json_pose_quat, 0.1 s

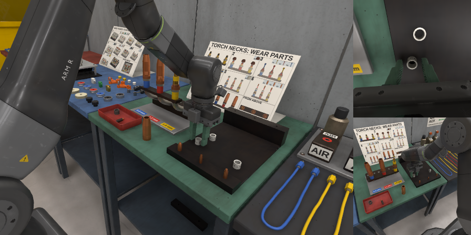R 586 -56 18, 0 0 -100, -13 -99 0, 38. Base. Camera 56 -346 390, 73 52 -45, 60 -80 5
{"arm": {"position": [0.586, -0.056, 0.018], "rotation": [0.000, -0.998, 0.064, -0.001], "gripper": 0.038}, "base": [0.000, 0.000, 0.000]}

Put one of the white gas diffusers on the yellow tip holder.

{"arm": {"position": [0.587, -0.056, 0.019], "gripper": 0.014}}
